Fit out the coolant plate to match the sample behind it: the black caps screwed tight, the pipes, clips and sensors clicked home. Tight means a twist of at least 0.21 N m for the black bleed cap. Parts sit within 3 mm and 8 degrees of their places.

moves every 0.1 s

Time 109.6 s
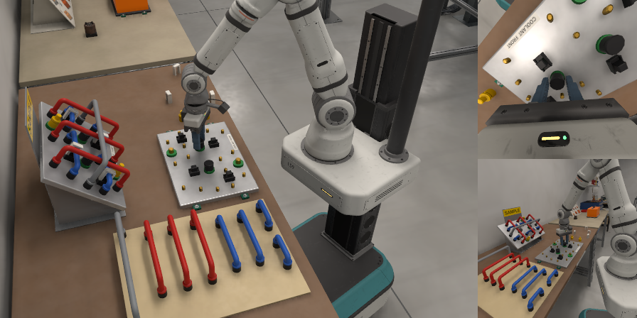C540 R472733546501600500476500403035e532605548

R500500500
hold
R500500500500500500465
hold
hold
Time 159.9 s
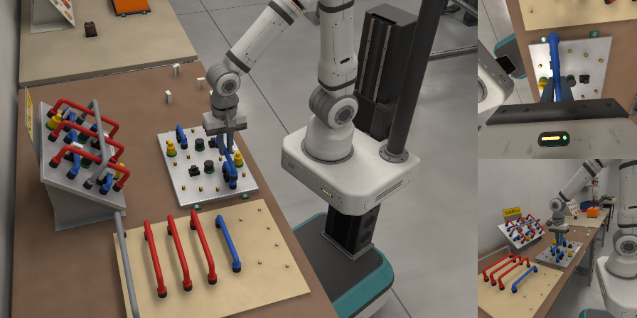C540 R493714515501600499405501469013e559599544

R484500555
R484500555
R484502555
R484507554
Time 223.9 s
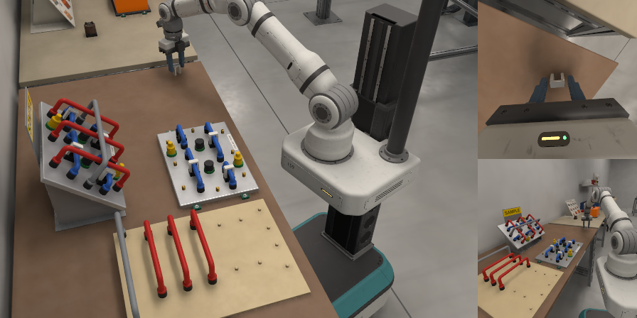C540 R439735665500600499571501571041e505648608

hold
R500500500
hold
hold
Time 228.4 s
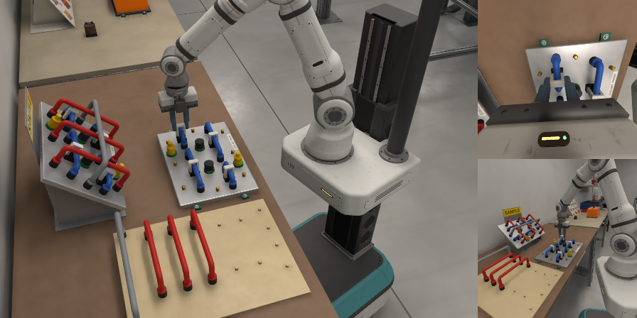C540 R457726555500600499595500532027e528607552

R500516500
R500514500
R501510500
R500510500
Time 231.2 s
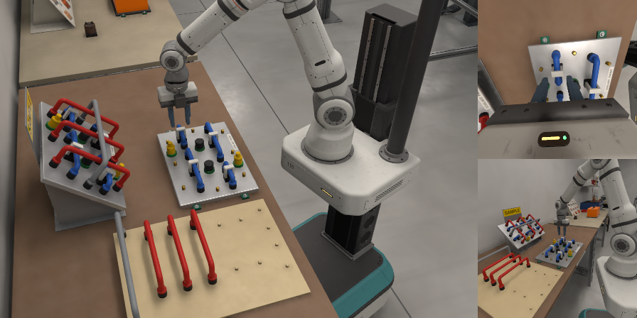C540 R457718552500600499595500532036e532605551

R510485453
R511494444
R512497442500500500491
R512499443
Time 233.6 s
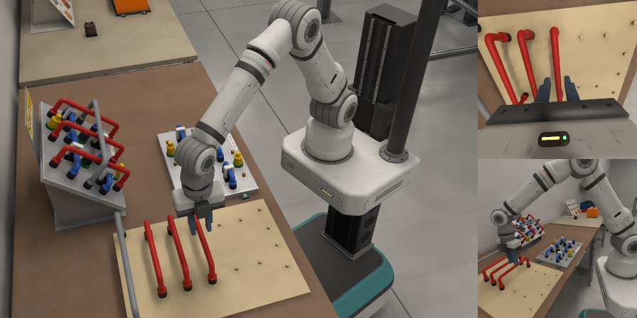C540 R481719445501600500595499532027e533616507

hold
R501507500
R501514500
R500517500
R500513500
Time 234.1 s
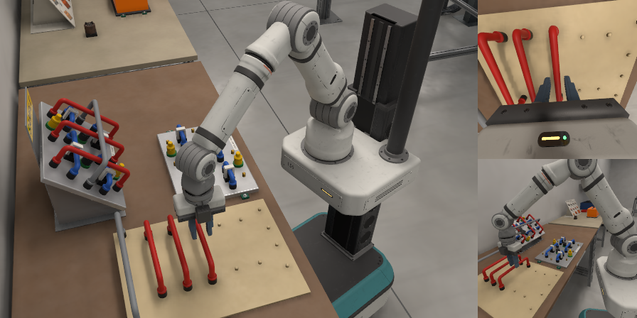C540 R482724445501600501595499532027e532617505

R500507501
hold
hold
R500500500500500500473
hold
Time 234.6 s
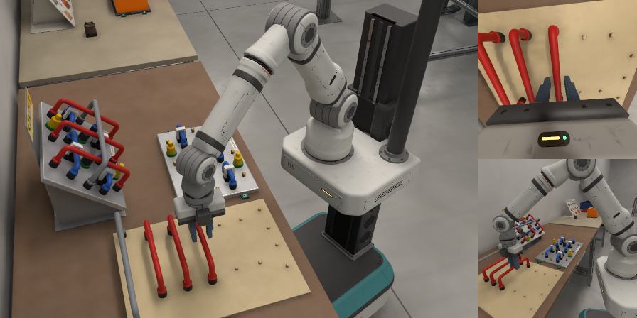C540 R482725445501600500595499532027e532617505

hold
hold
hold
hold
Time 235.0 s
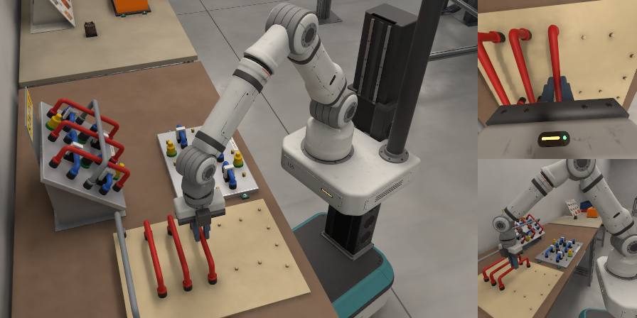C540 R482726445501600500595499532013e532617505

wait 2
R500490500
R500479503500499500500
R499466512500495500500
R497460524500491500500
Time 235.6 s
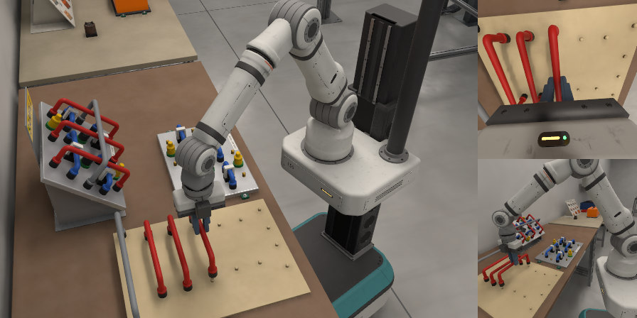C540 R481718447501600500594499535013e534615508

R495466537500486500500
R495478546500482500500
R494490551500480500500
R494496551501480500500
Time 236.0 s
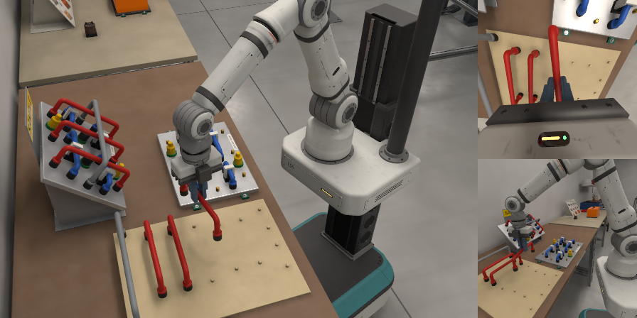C540 R479708464500600499583500556013e539607521

R494499551501480500500
R494500551501480500500
R494499552500480500500
R494499551500480500500
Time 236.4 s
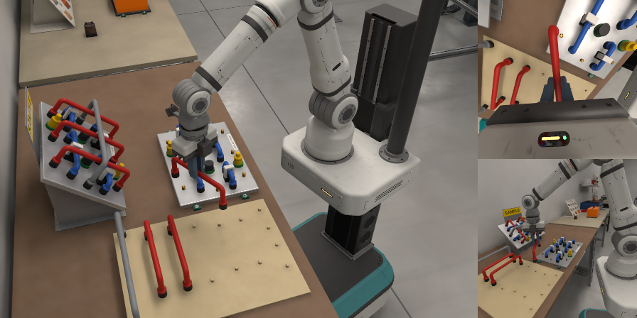C540 R476708485500600499564500577013e542604531

R494499551501480500500
R494500551501480500500
R494500551501480500500
R494499551501480500500
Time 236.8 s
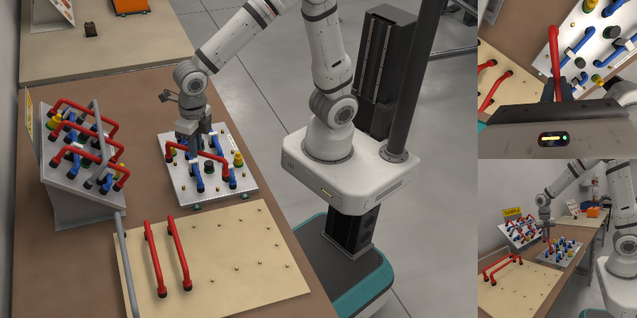C540 R474708506501600499539501592013e546602539

R494499551501480500500
R494500552501480500500
R494500551500479500500
R494499551500479500500
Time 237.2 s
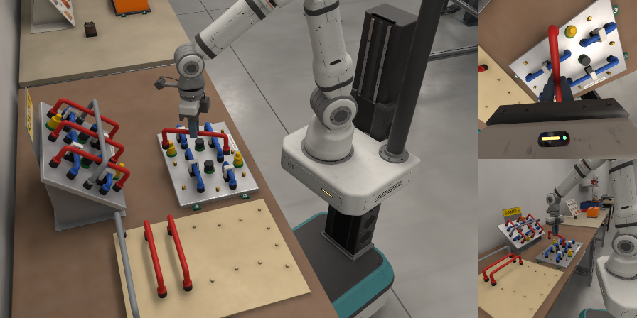C540 R471708527501600499511501599013e547601545

R494500551501480500500
R494501552501480500500
R494505552501480500500
R494510549501481500500
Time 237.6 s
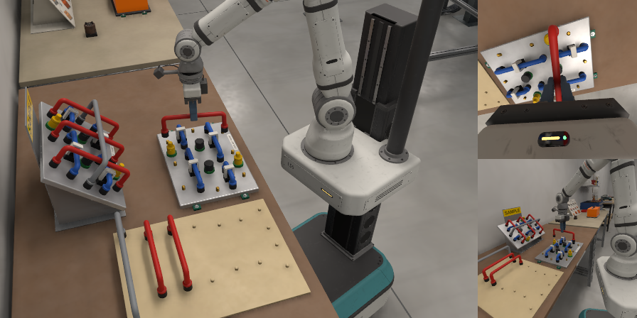C540 R469709548501600499482502598013e546601550

R495518536501486500500
R497523521501491500500
R499521509
R499514503
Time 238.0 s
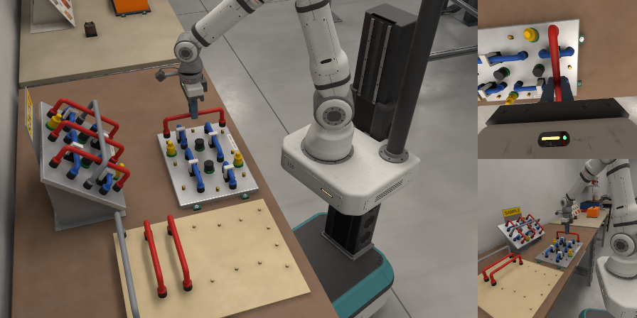C540 R467717558501600499468501595013e540602553

R500506500
hold
hold
R500500500
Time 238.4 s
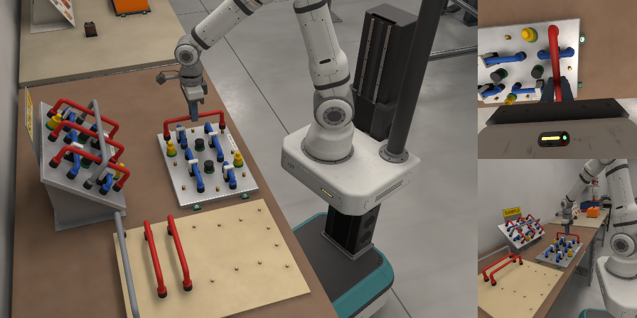C540 R467718558501600500468501595013e539603553

hold
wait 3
R500505500
R500511500499500501500
R500514500
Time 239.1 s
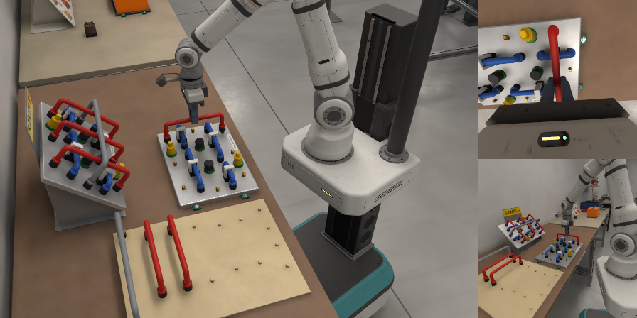C540 R467721558500600499468501595013e538603553

R500514500
R500512500
R500511500
R500511500
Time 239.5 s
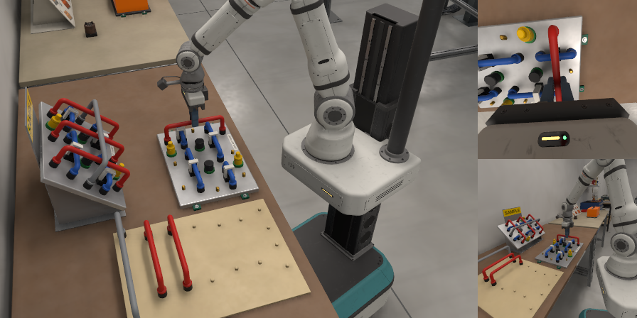C540 R467723558499600499468501595013e536604553

hold
hold
R500504500
R500497500
R500496500
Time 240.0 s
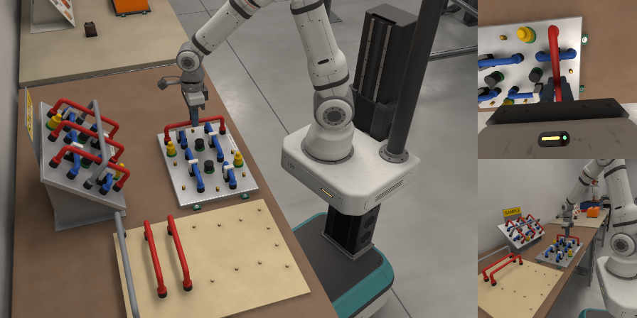C540 R467723558499600499468501595013e537604553

hold
hold
hold
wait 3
R500498500500500500511
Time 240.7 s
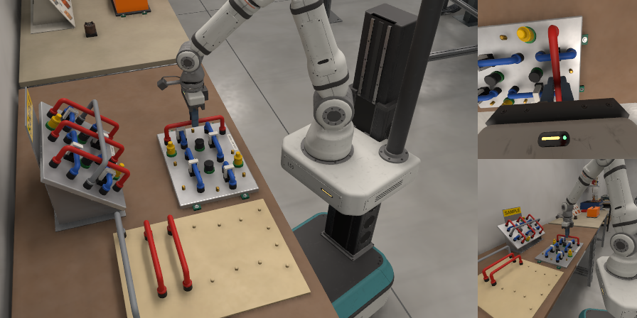C540 R467723558500600499468501595013e537604553

R500499500
hold
hold
hold
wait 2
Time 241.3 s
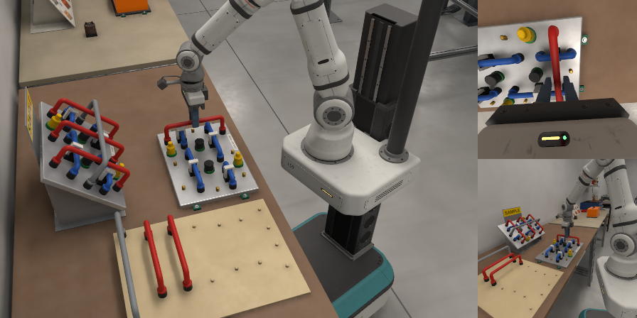C540 R467723558500600499468501595024e537604553

hold
R500492500
R500482500
R500472496500498500500
R500468489500496500500
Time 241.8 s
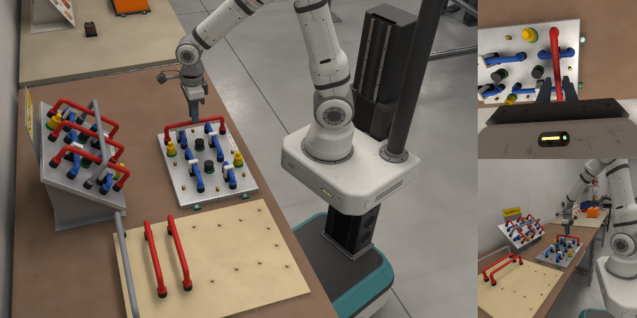C540 R467717558500600499467501595024e541602553

R500475474501490500500
R499486459501484500500
R499496450500481499500
R499500448499481499503
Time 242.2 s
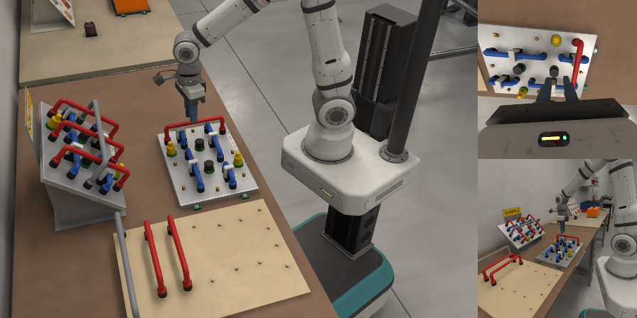C540 R467710543500600500450500586024e545601548

R500502448499481500500
R499502448500481500500
R499502448500481500500
R499502448499480500500
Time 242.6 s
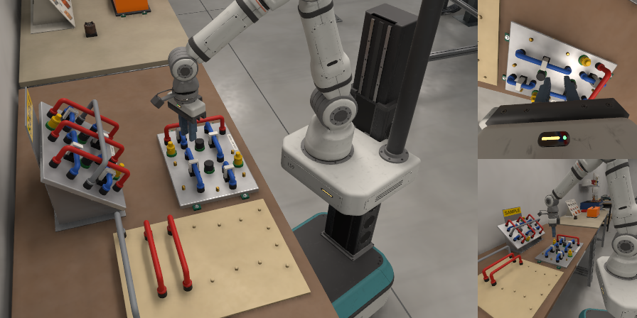C540 R467710522500600500428500570027e542602543

R500502449499480500500
R500502449499481500500
R499502448500481500500
R499502448500481500500
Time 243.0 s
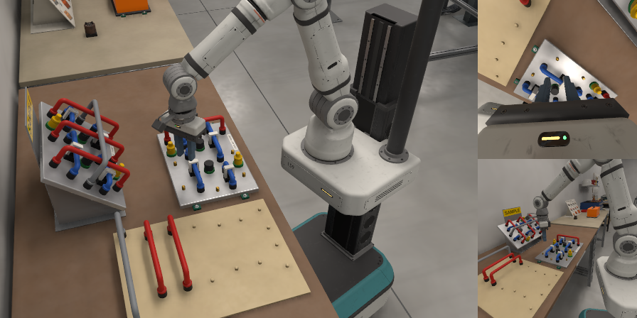C540 R467711501500600500412500547027e538604535

R499501448499480500500
R499501449499480499500
R500502449499481499500
R500503449500481500500
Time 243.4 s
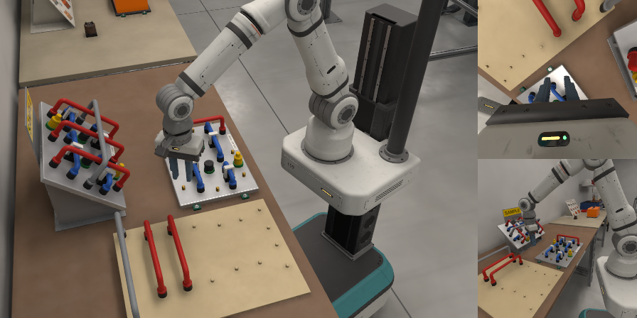C540 R467712480501600500402501521027e534608525

R500502449500481500500
R499501449499481500500
R499501449499481500500
R500502449499481500500
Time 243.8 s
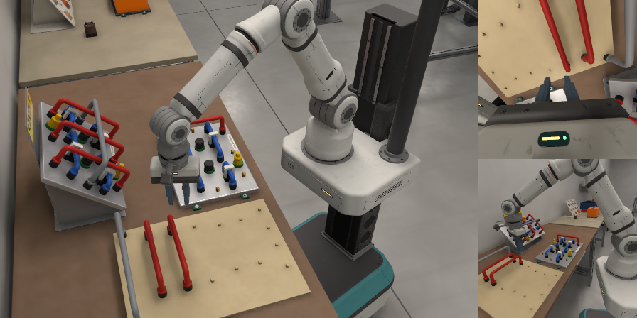C540 R467712459501600500400501493027e529614514

R500503451500481500500
R499504455500483500500
R500508469499488500500
R500513484499494500500
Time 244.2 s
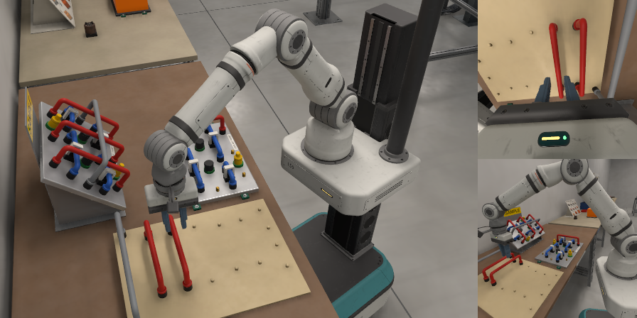C540 R467714441501600501404501470027e526621503

R500514495
R500511499
R500506500
hold
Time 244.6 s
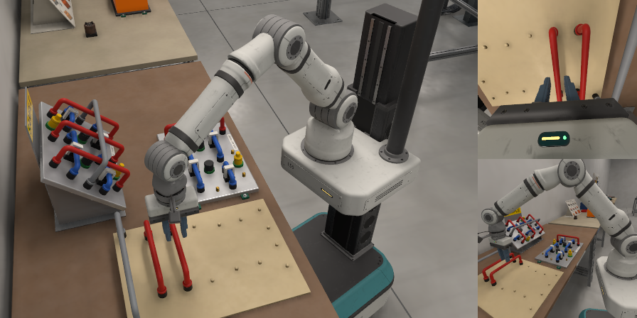C540 R467719440501600500405501469027e524623502

hold
hold
R501506501500499500500
R501513501
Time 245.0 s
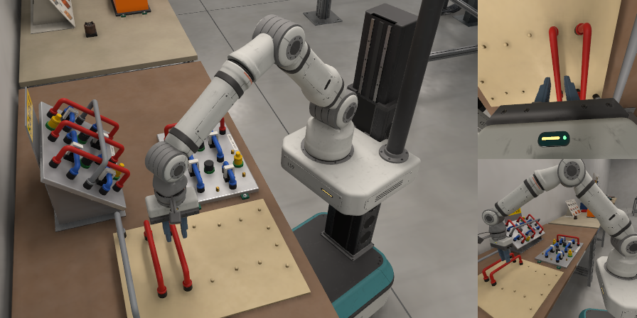C540 R467720440501600500405501468027e524623502

R500517500
R500514500
R501508501
hold
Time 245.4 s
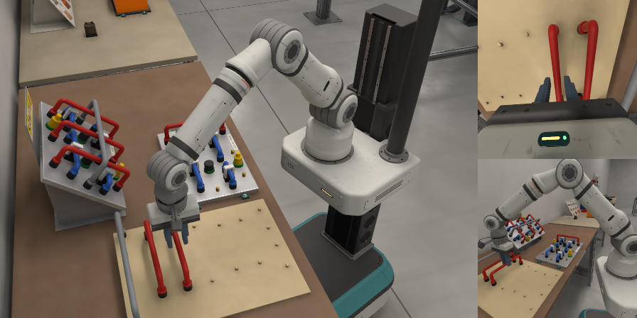C540 R468725440501600500405501468027e523625500

R500500500
R500500500500500500474
R500500500
hold
hold
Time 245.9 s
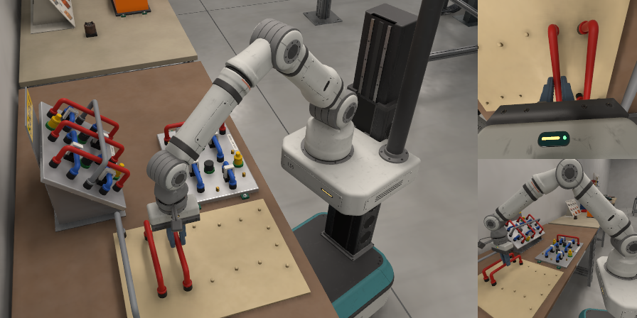C540 R467725440501600500405501468014e523625500

hold
hold
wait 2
R500490500
R500480502500501500500
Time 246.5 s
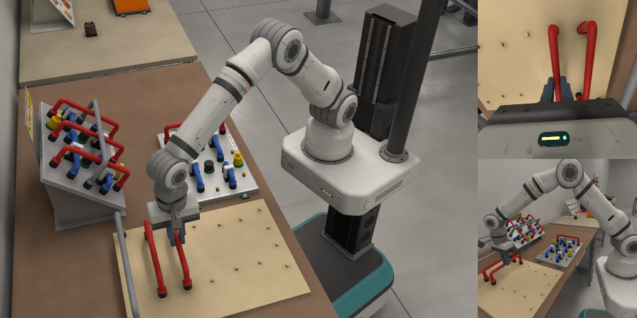C540 R467723440501600500405501468013e523625501

R501466511500505500500
R502460521500510500500
R503465531500515500500
R505479538500518500500
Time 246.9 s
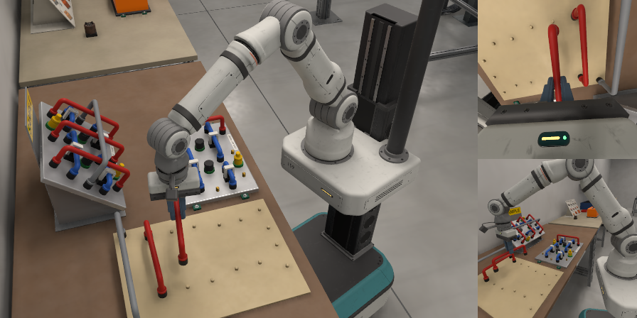C540 R468709450501600500401501484013e528617508

R505492541500520500500
R504498541500520500500
R504500541501520500500
R504501541501520500500
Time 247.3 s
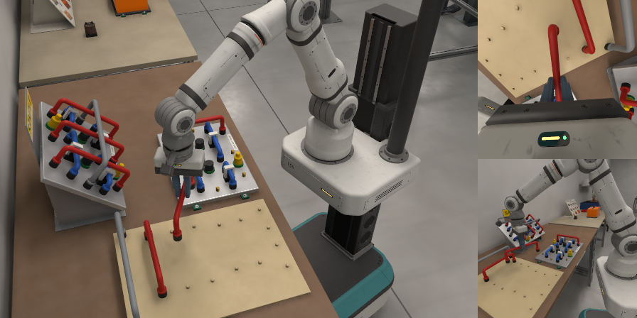C540 R470709467501600500401501512013e533610519

R505500542500520500500
R505500542500520500500
R505500541500520500500
R504501540501520500500
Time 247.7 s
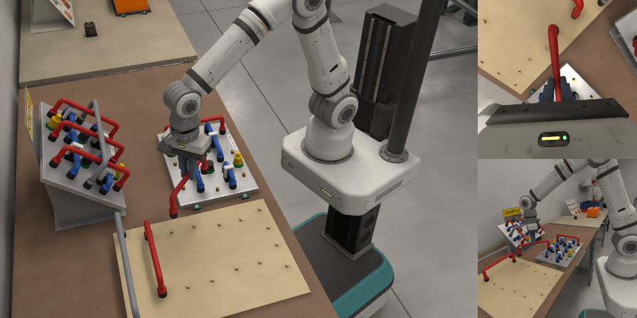C540 R472709484501600499408501540013e538606528

R504501541501520499500
R504501542500520499500
R505500542500520500500
R505500541501520500500
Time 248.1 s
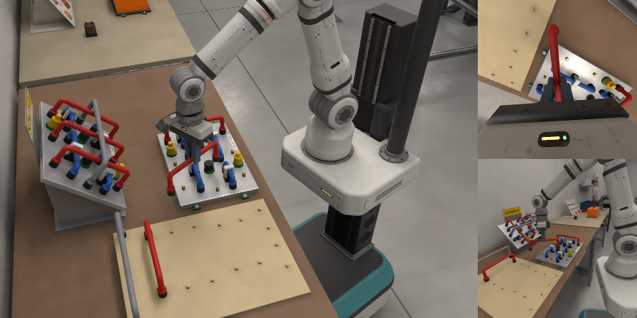C540 R473709501501600499424501565013e543603536

R505501541501519500500
R504501541500519500500
R505500542500520500500
R505500541501520500500
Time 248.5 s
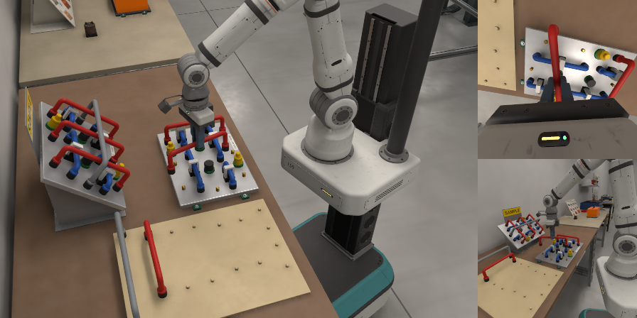C540 R475710518501600499445502584013e547601542

R504503541501520500500
R504506539501519500500
R503512530500514500500
R502518518500509500500
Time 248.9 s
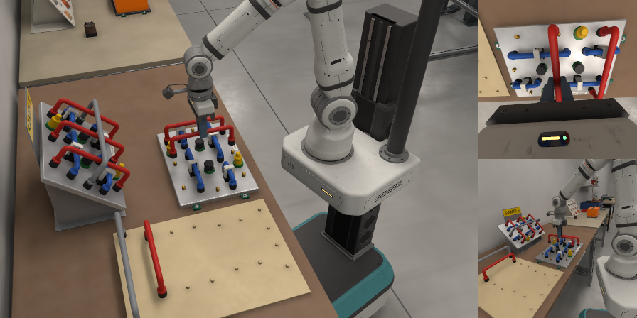C540 R476714532500600499466502594013e550600546

R501518508
R500513503
R501506500
R500502500
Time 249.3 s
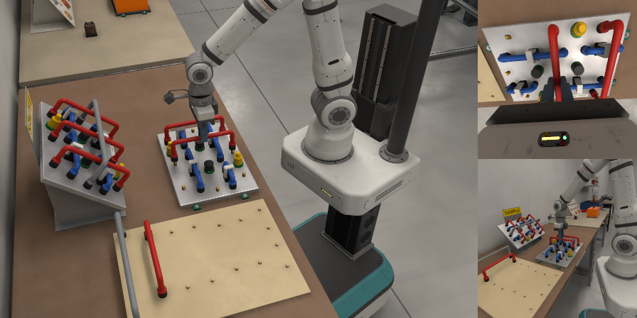C540 R476718533501600499468501595013e546601546

hold
hold
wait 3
R501505499
R501511499
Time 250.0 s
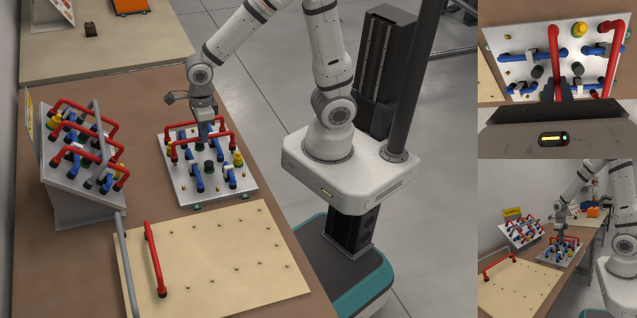C540 R477720533501600499468501595013e546601546

R500514500
R500514500
R500512500
R500511500
